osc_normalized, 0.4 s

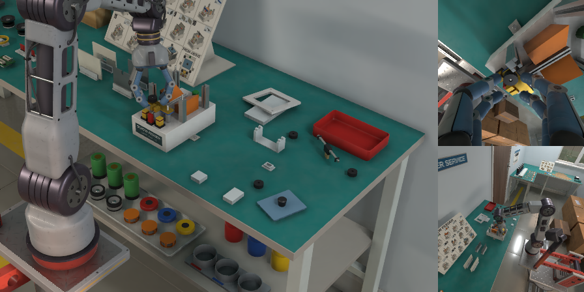R 685 49 117, -16 -21 -97, 78 -62 0, 32, tips 18 -24 146, 18 24 147, -18 23 146, -18 -23 147. Base. Camera -389 -1053 1100, 62 51 -59, 64 -76 2

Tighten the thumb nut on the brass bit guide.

[0.020, -0.017, 0.000, 0.001, 0.001, 0.445, 0.51, 0.000, 0.000, 0.000, 0.000, 0.000, 0.000, 0.000, 0.000, 0.000, 0.000, 0.000, 0.000, 0.000, 0.000, 0.000]
